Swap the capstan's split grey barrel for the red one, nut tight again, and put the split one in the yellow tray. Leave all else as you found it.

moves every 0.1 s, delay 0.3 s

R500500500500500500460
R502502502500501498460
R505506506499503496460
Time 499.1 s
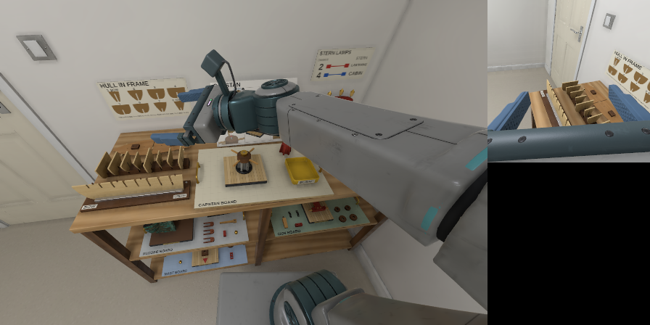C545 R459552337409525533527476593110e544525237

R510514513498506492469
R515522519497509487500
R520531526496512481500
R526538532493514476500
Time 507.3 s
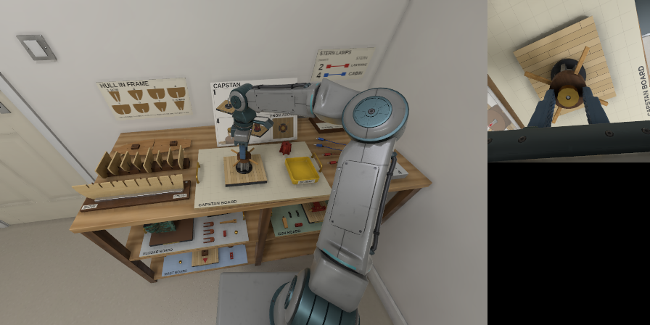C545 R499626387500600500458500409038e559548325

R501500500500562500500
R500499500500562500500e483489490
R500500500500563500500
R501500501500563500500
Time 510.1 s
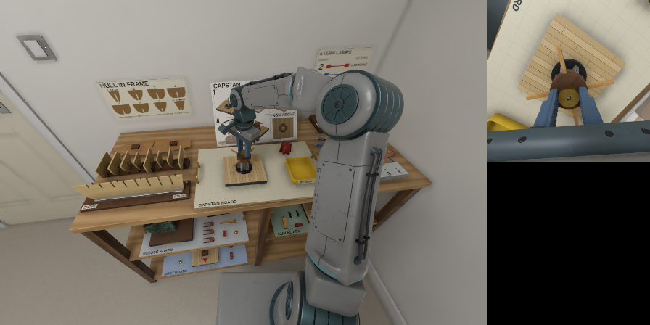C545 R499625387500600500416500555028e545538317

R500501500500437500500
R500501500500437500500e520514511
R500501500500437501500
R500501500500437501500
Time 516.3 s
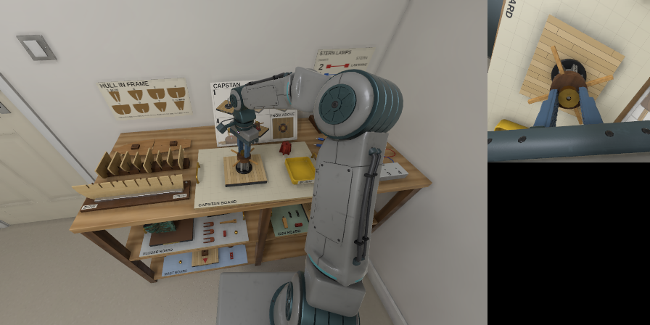C545 R499625387500600500423500564028e545538317

R500500500501437500500e519511510
R500500500500437501500
R500500500500437501500
R500500500500437501500e519516512
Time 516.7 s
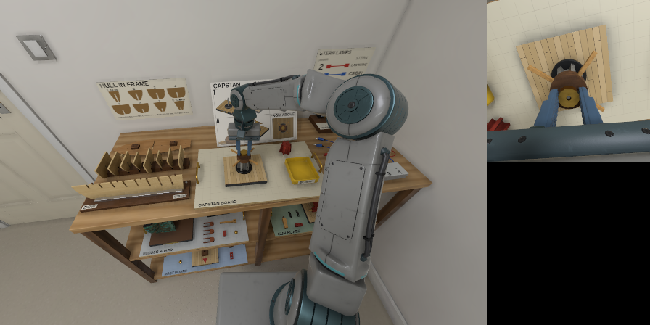C545 R499625387500600500402500481027e552542321

R500500500500437500500
R499500500500437500500e518519513
R499500500500438501500
R500500500500438501500
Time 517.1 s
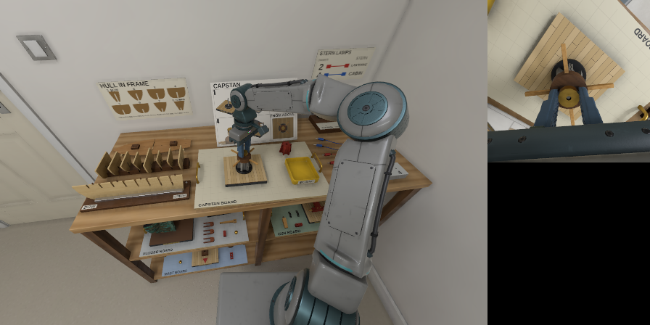C545 R500625387500600500453500412027e560548326

R500500500500437501500e516522513
R500500500500437500500
R500500500500437500500e513523513
R500500500500437500500
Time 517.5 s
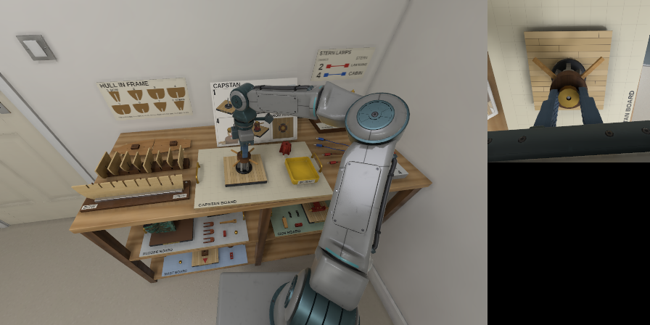C545 R500625387500600500539500408027e566556331

R500500499500440501500e511522512
R500500499500454501500
R500500499500469500514
R500500499500485500510
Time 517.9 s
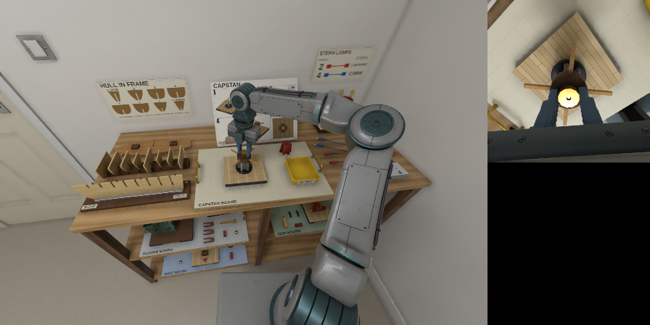C545 R499625387500600500596500473027e571565336

hold
hold
R500500500500500500500
hold
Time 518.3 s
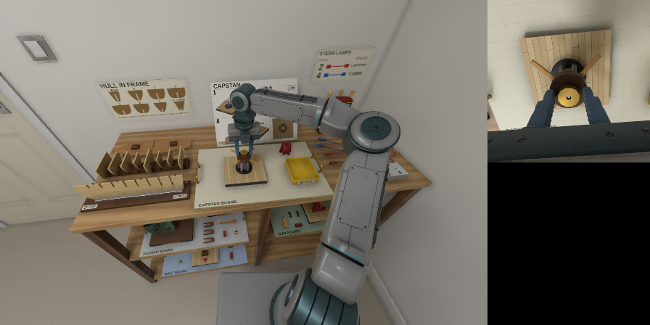C545 R499626387500600500599500511037e572568337

hold
R500500500500525500500e498494496
R500500500500549500500
R500499500500562500500
R499499500500563500500e490478489
R500500500500563500500
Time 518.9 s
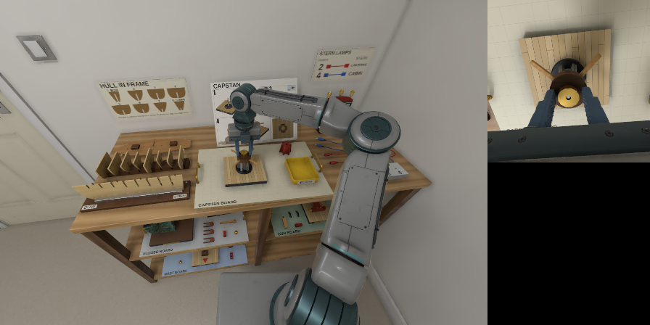C545 R499625387500600500599500489037e571565335

R500500500500562500500
R500499500500562500500e486480487
R500499500500563500500
R500500500500563500500
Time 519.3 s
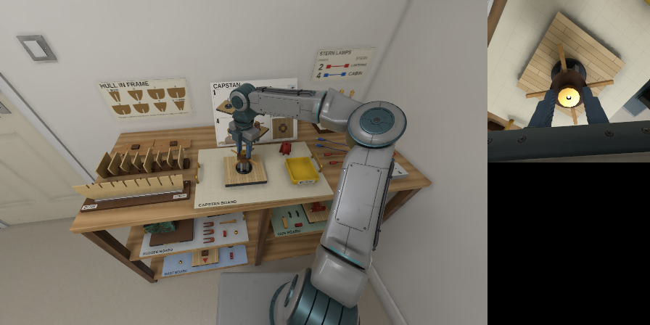C545 R499626387500600500554500416037e566556330

R500500500500563500500e484483488
R500500500500562500500
R501500500500562500500
R500499499500563500500e482486489
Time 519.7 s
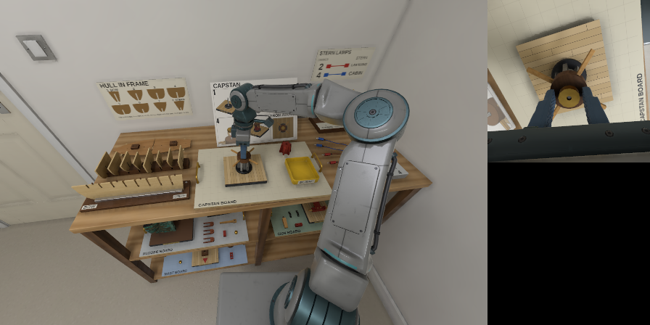C545 R499625387500600500469500405037e559548325

R500500500500563500500
R500500501500563500500
R499499500500562500500e483490491
R500499499500562500500
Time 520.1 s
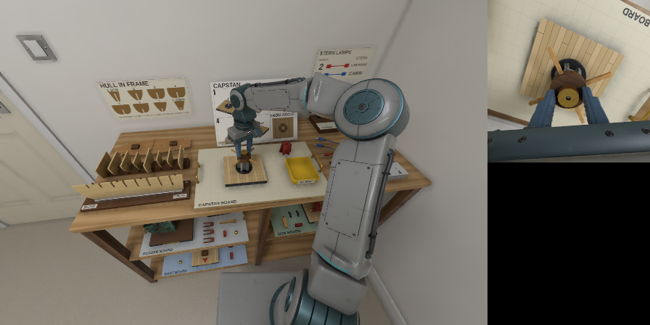C545 R499625387500600500406500465037e552542321

R501501500500563500500
R500500500500563500500
R500500500500563500500e486495494
R500500500500562500500
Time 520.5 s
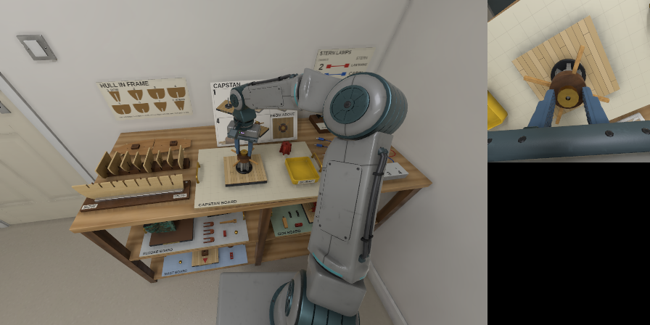C545 R499625387500600500414500550037e544538317

R500500500500562500500
R500499500500562500500
R500500500500560500500e489497496
R500500500500547499500
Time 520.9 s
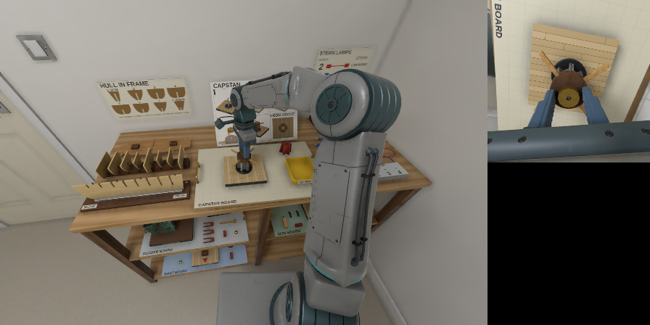C545 R499625387500600500485500599037e538536314

R500500500500531499486
R501499500500515500500
hold
hold
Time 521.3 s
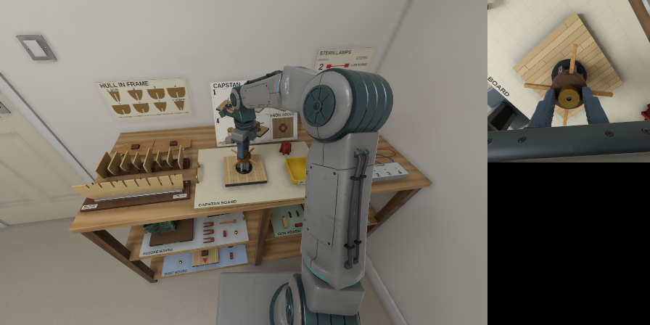C545 R499625387500600500556500583035e534535313

R500500500500496500500
R500500500500475500500
R500500500500453500500
R500500500500440500500e514503506
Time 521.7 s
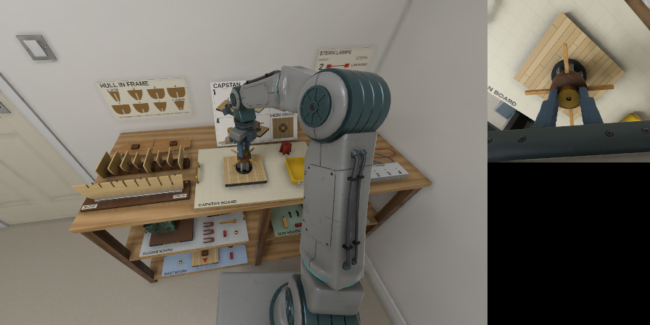C545 R499625387500600500562500578028e534535313

R500500500500437500500
R500500500500437501500
R500500500500437501500
R500500500500437501500e517507508
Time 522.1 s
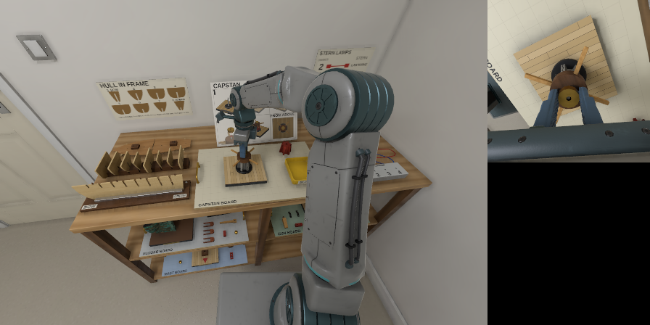C545 R499625387500600500502500600028e539536315

R500500500500437500500
R500500500500438500500
R500500500500438500500e518509509
R500500500500437501500
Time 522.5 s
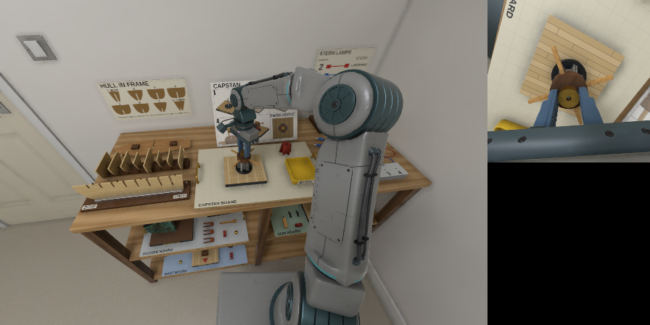C545 R499625387500600500423500564028e545538317

R500500500500437501500
R500500500500437500500e519513511
R500500500500437500500
R500500500500437501500
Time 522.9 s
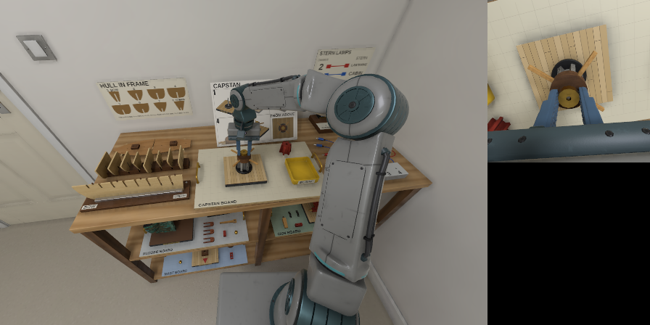C545 R499625387500600500402500481028e552542321

R499500500500438501500e519517513
R499500500500438500500
R499500500500437500500e517521513
R500500500500437500500
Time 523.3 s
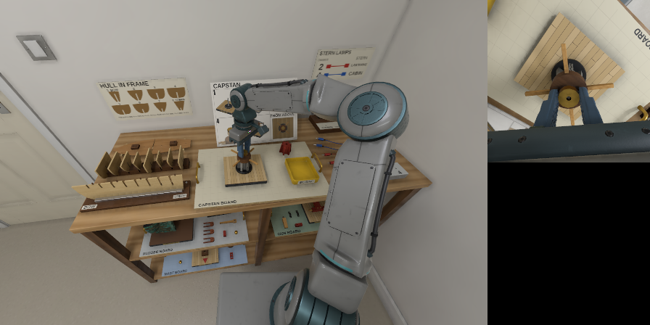C545 R500625387500600500453500411028e560548326

R500500500500437501500
R500500500500437501500e515522513
R500500500500437501500
R500500500500438500500e512523513
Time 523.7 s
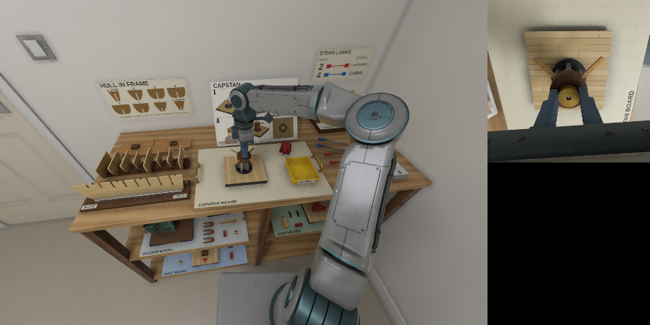C545 R499625387500600500539500408027e566556330

R500500500500440500500
R500500500500453501500
R500500500500469501514
R500500500500485500510
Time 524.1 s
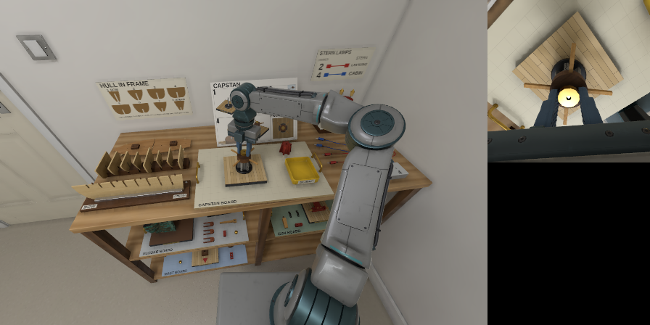C545 R500625387500600500596500472027e571565336

hold
hold
hold
hold
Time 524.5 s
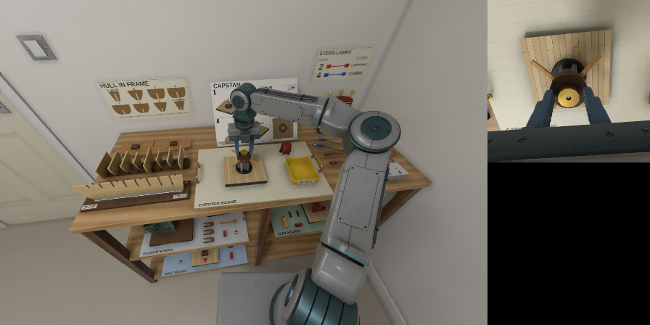C545 R499625387500600500599500511037e571567337

R500500500500524500500e499495497
R500500500500548500500
R500499500500560500500
R499499499500561500500e491479488
R500500500500561500500
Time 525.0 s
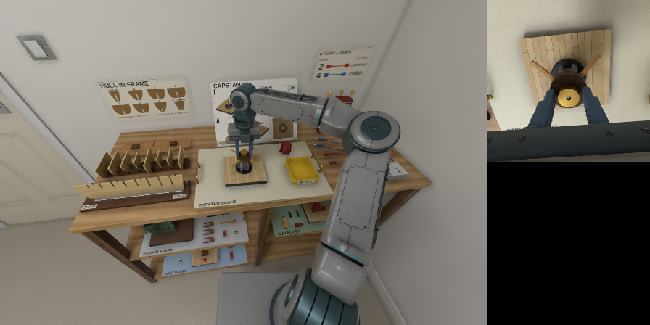C545 R500625387500600500599500489037e571565336

R500500500500561500500
R500499500500561500500e487480488
R500499500500560500500
R501500500500560500500
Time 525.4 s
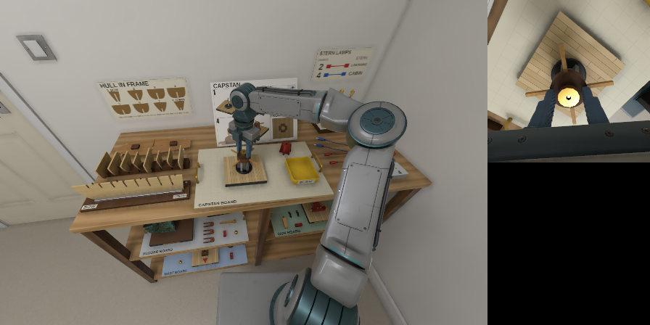C545 R499625387500600500557500418037e566556330

R500500500500561500500e484483488
R499500499500561500500
R500500500499561500500
R500499500500561500500e483486490
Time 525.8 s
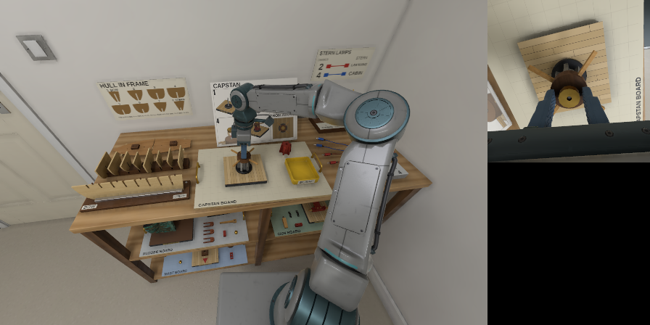C545 R499625387500600500475500403037e560548325

R500499500500561500500
R501500500500560500500
R499500500500560500500
R500500500500561500500e484492493
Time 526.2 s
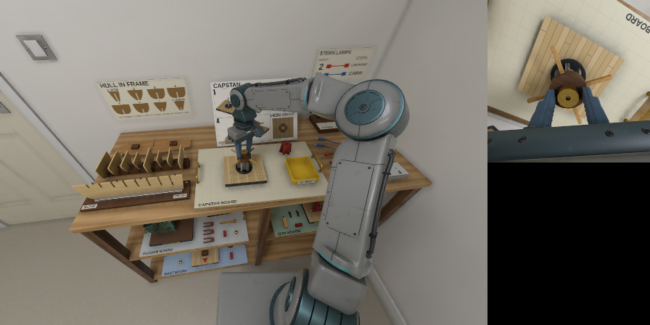C545 R499625387500600500410500457037e553542321

R500500500500561500500
R500499500500561500500
R499499500500560500500
R500500500500560500500e487495495
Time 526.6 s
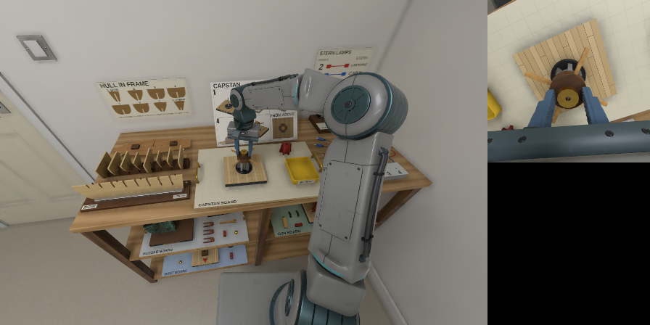C545 R499625387500600500409500541037e546538317

R501500500499558500500
R501500500500546500500
R500500500500530500486
R500500499500515500500
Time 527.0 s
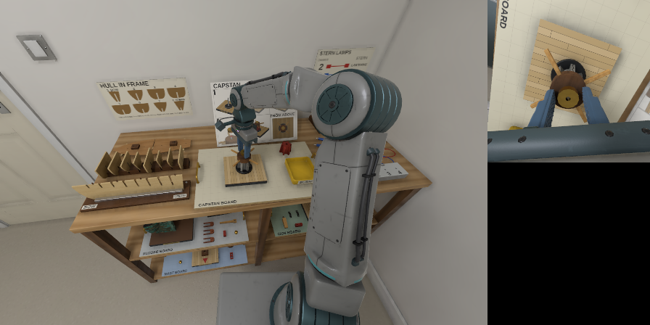C545 R499625387500600500471500596037e540536315

R500500500
hold
R500500500500496500500
R500500500500476500500
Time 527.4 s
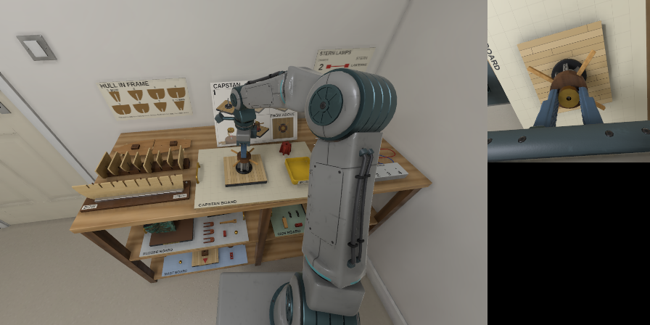C545 R499625387500600500509500600028e537536314

R500500500500454500500e512504505
R500500500500441500500
R500500500500439501500
R500500500500439501500e516507507
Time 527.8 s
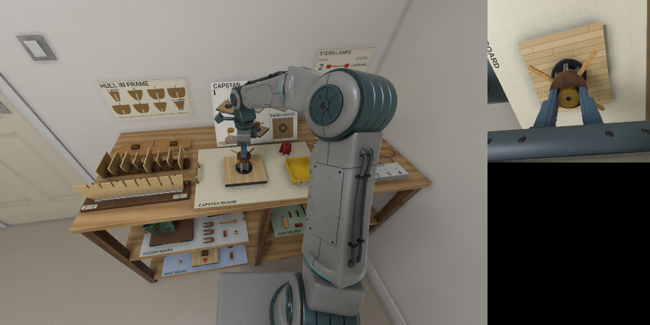C545 R499625387500600500487500599028e539536315

R500500500500439500500
R500500500500439500500
R500500500500439500500e518509509
R500500500500439501500
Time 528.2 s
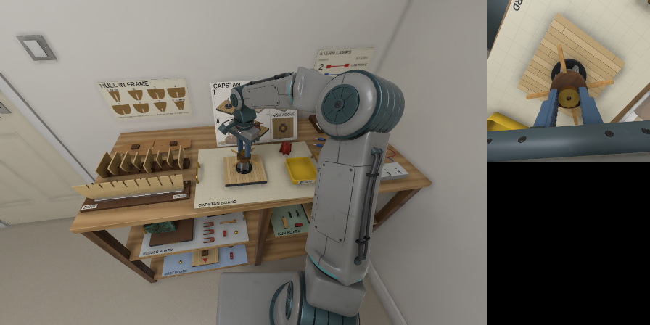C545 R499625387500600500416500555028e546539318

R500500500500440501500
R500500500500440501500e519513511
R500500500500439500500
R500500500500439500500e519517513
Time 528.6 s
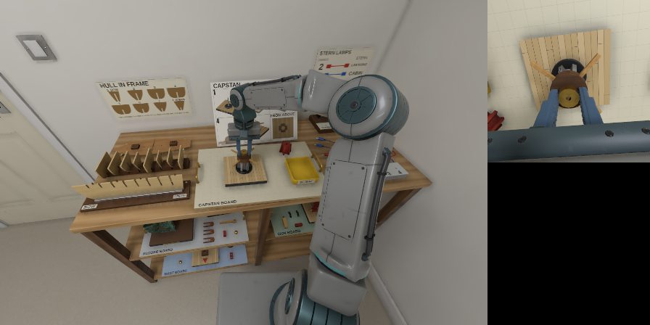C545 R499625387500600500404500472028e553542321

R499500500500439500500
R499500500500439501500
R500500500500439501500e517519512
R500500500500439501500
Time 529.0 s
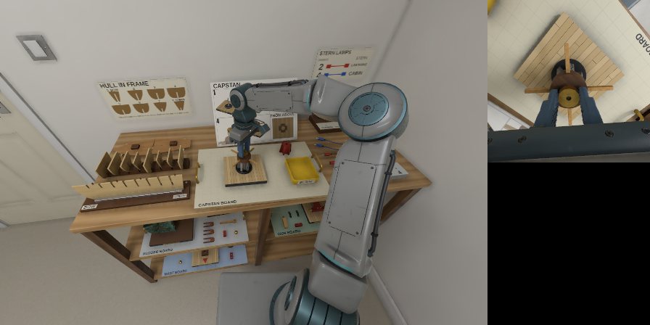C545 R500625387500600500459500409028e560549326

R500500500500439500500e515521513
R500500500500440500500
R500500500500440501500
R500500500500439501500e512523512
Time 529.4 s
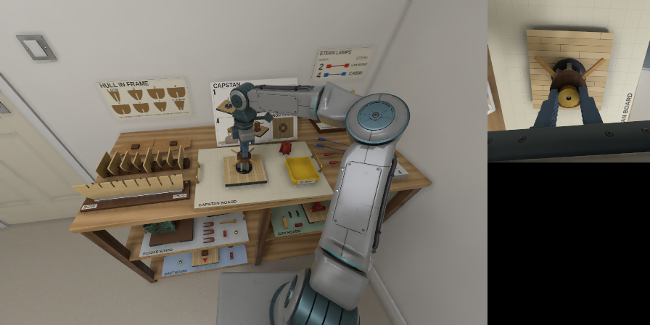C545 R499625387500600500543500410027e566556331

R500500500500441500500
R500501500500454500500
R500500500500470500500
R500499500500485500500
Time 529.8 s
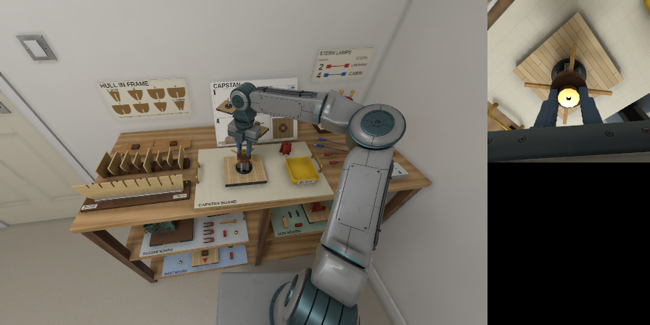C545 R499625387499600500596500473027e571565336

R500497500
Re501502501
hold
hold
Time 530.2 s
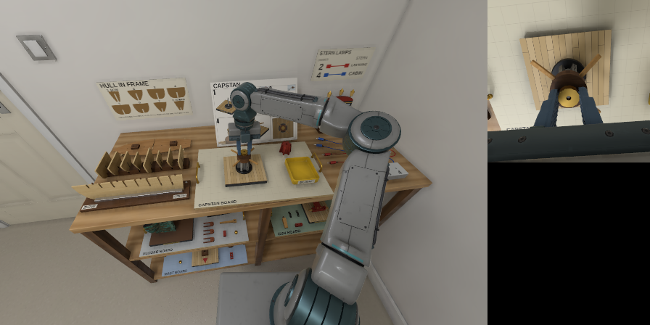C545 R499625387500600500599500511027e572567337

hold
R500491499
R501483498
R503482491
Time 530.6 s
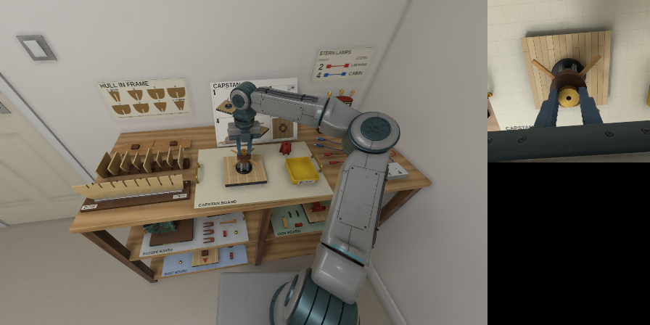C545 R500624387500600500599500511027e572568337

R506490483
R511498471
R514504461e526493479
R517510454e530495476
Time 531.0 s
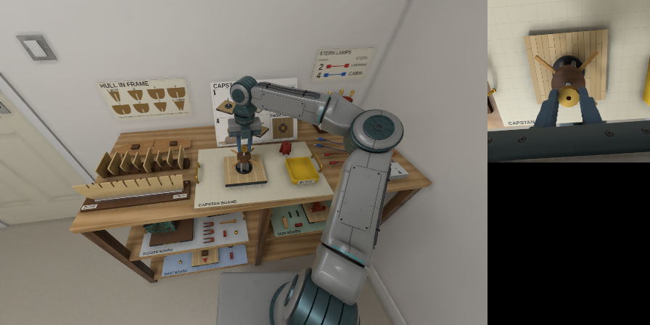C545 R500619385500600500599500511027e573564334

R517516453e529497476
R514525460e524502483
R510534470
R505544483
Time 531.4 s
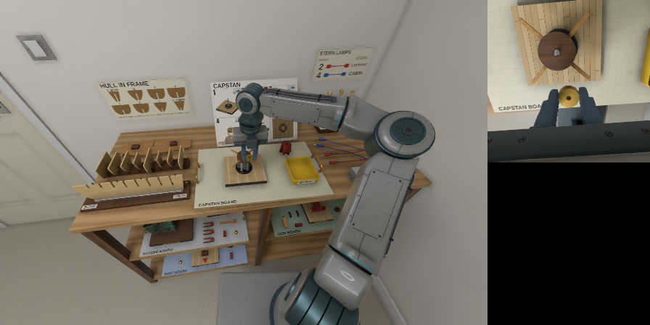C545 R506621369500600500599500511027e584562324

R502548492
R500543498
R500533500e502515510
R500522500
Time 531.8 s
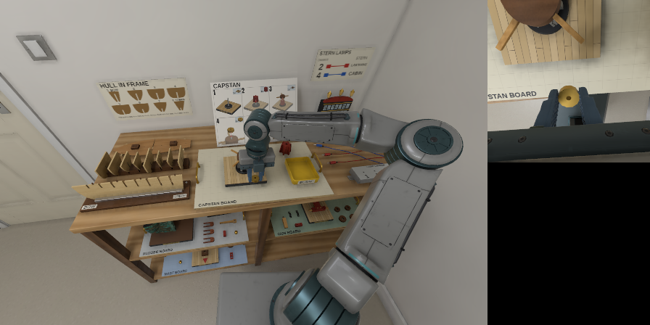C545 R509637358500600500599500511027e589566324

R500515500
hold
R500502500
hold
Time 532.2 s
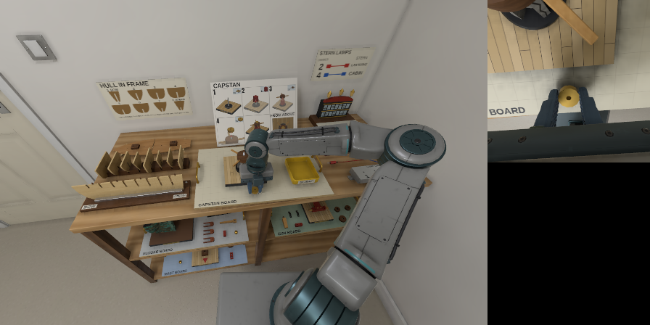C545 R509649358500600500599500511027e589570327

hold
R500500500
hold
hold
hold
R500500500500500500514
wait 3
